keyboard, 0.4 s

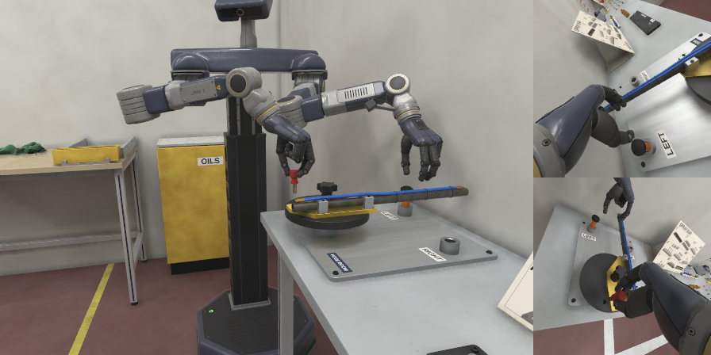R 63 191 816, 0 100 0, 96 0 -27, 13, tips 15 32 124, 24 59 125, 7 62 125, -10 43 56, -22 42 51. L 377 212 870, 0 100 0, -31 1 95, 49, tips 15 -15 125, 24 -79 126, 6 -79 125, -10 -40 66, -21 -39 60. Base. Camera 345, 0 24 97, 100 1 0

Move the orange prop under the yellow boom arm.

R> x12 L> d6 f4 w32 q1
